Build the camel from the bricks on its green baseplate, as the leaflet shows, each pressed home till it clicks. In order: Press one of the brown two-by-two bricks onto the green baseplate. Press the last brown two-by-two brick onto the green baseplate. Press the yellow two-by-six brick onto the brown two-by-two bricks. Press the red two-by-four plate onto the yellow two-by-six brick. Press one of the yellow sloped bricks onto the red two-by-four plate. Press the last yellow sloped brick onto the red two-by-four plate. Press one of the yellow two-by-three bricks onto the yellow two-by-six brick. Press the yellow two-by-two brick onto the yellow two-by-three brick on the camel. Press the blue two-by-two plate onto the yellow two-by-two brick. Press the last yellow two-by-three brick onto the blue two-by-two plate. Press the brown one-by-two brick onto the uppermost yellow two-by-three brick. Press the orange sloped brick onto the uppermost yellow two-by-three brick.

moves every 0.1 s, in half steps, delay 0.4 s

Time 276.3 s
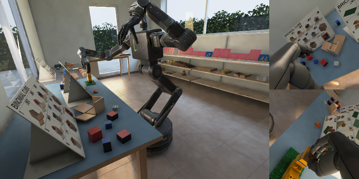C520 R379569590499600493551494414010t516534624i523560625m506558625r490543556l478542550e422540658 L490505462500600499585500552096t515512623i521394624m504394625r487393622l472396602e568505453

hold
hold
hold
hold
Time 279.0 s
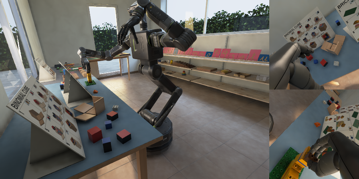C520 R379569590498600492551494414010t516534624i523560625m506558626r490543556l478542550e422540658 L490505462500600499585500552096t515512623i521394624m504394625r487393622l472396602e568505453

R498498505
hold
R500502506
R501504504
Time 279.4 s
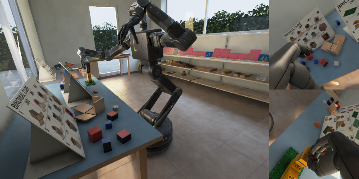C520 R379569590498600492551494414010t516534624i523560625m506558626r490543556l478542550e422540658 L490505462500600499585500552096t515512623i521394624m504394625r487393622l472396602e568505453

R501506502
R501506502
R503508501
R503506503
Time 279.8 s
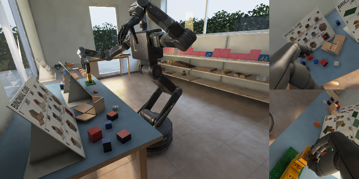C520 R379569590498600492551494414010t516534624i523560625m506558626r490543556l478542550e422540658 L490505462500600499585500552096t515512623i521394624m504394625r487393622l472396602e568505453

R504504505
hold
R503502503
R505500502
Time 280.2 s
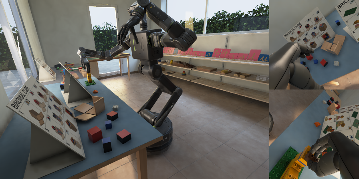C520 R379569590498600492551494414010t516534624i523560625m506558626r490543556l478542550e422540658 L490505462500600499585500552096t515512623i521394624m504394625r487393622l472396602e568505453

R505502502
R504500501
R506498498
R504500499
R501504497
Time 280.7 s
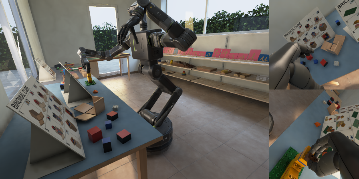C520 R379569591498600492551494414010t516534624i523560625m506558626r490543556l478542550e422540659 L490505462500600499585500552096t515512623i521394624m504394625r487393622l472396602e568505453

hold
R499506498
R500506500
hold
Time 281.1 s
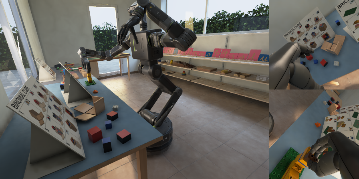C520 R380569591498600492551494414010t516534624i523560625m506558626r490543556l478542550e422540659 L490505462500600499585500552096t515512623i521394624m504394625r487393622l472396602e568505453

R501506502
hold
R500506500
R500508500
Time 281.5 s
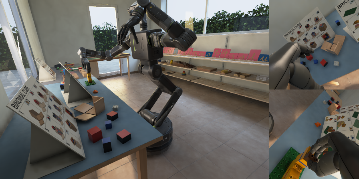C520 R380569590498600492551494414010t516534624i523560625m506558626r490543556l478542550e422540659 L490505462500600499585500552096t515512623i521394624m504394625r487393622l472396602e568505453

hold
R500510500
R500512500
hold
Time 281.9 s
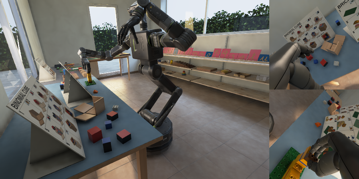C520 R380570590498600492551494414010t516534624i523560625m506558626r490543556l478542550e422540659 L490505462500600499585500552096t515512623i521394624m504394625r487393622l472396602e568505453

R500514500501500497500
hold
R500512500501500497500
hold
R500510500499500498500
R500510500499500496500
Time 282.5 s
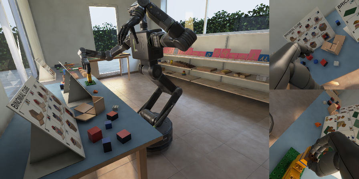C520 R380570590499600492551494414010t516534624i523560625m506558626r490543556l478542550e422541658 L491505462500600499585500552096t515512623i521394624m504394625r487393622l472396602e568505453

hold
R500510500
R498500501500500500500
hold
hold
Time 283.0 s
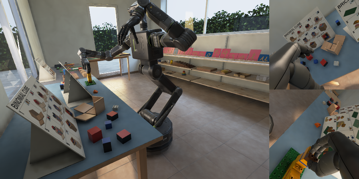C520 R380570590501600491550492414010t516534624i523560625m506558626r490543556l478542550e422541658 L491505462500600499585500552096t515512623i521394624m504394625r487393622l472396602e568505453

R500500500
hold
Rt502523491
Rt501511496i499495498m500494497
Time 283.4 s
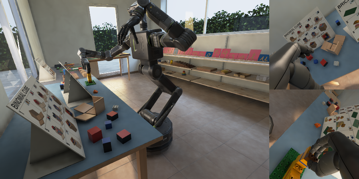C520 R380570590501600491550492414010t516534624i523560625m506558626r490543556l478542550e422541658 L490505462500600499585500552096t515512623i521394624m504394625r487393622l472396602e568505453

R500496500t500499500i500501500m500500501
R500488500m500501500
R500478500t500499500i500502500m500502500
R500462500t500499500i500502500m500502499
R499448498t500497500i500503500m500503500
R508448480500504500500t499491500i500508500m500510499r500499502l500499501
R524456452502510499500t499486500i500513500m500515499r500498506l501498505
R539482421504516499500t499488500i500511500m500513499r500499504l500498504
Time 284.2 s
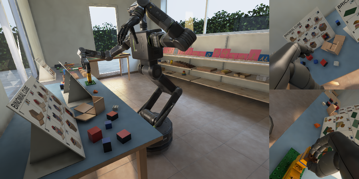C520 R379567590501600491550492414015t516532624i523562625m506561626r490543556l478542550e422539658 L490505462500600499585500552096t515512623i521394624m504394625r487393622l472396602e568505453

R546506400504520499500m500507500r500499506l501498506
R551530390504522499500r500499505
R552538387504522499500r500499505l501500504
R554542391503522501500r500500502l500500502
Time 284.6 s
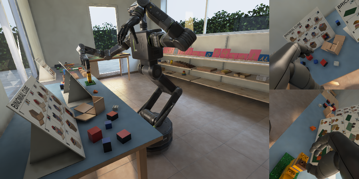C520 R382558584501600492547492412037t515521624i523573625m506573625r490541559l478540554e420538654 L490504462500600499585500552096t515512623i521394624m504394625r487393622l472396602e568505453

R556544390503524501500r500500501
R554546391503524501500
R551548390502522499500
R550550388502522499500
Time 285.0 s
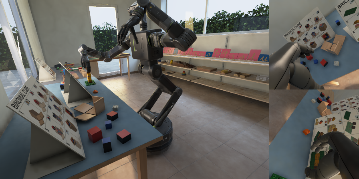C520 R391564563501600495533495406045t515517624i523577625m506577625r490540565l479539559e420545644 L490505462500600499585500552096t515512623i521394624m504394625r487393622l472396602e568505453

R554552385504522501500
R549550397503520501500
R542544418503516501500
R526538451501512502500
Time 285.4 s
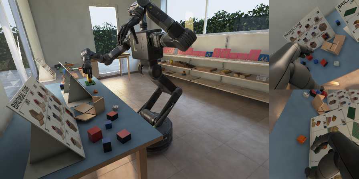C520 R401573541500600497519497402045t515516624i523577625m506577625r490540566l478539559e422551630 L490505461500600499585500552096t515512623i521394624m504394625r487393622l472396602e568505453

R514532480
R504522499
hold
hold
